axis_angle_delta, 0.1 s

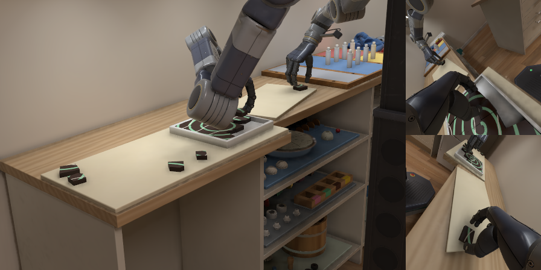R 485 -504 44, 1 1 -100, 24 97 1, 48, tips 15 16 125, 23 78 126, 6 78 125, -10 40 66, -21 39 59. L 378 -20 77, -1 -1 -100, 22 97 -1, 32, tips 15 -22 125, 24 -68 125, 6 -69 125, -10 -43 56, -22 -42 51. Base. Camera -543 1140 532, 64 -69 -34, -74 -67 -4

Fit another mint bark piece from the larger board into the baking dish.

right position: 0.0 0.0 0.0; gripper: 4.8; thumb: 0.0 0.0 0.0; index: 0.0 0.0 0.0; middle: 0.0 0.0 0.0; ring: 0.0 0.0 0.0; little: 0.0 0.0 0.0
left position: 0.2 -1.5 -1.7; rotation: -0.36 -0.38 -0.85 1.2; gripper: 1.7; thumb: 0.1 -0.9 -0.2; index: 0.0 0.4 -0.1; middle: 0.0 0.4 -0.2; ring: 0.0 0.0 0.0; little: 0.0 0.0 0.0
base: 0.0 0.0 0.0
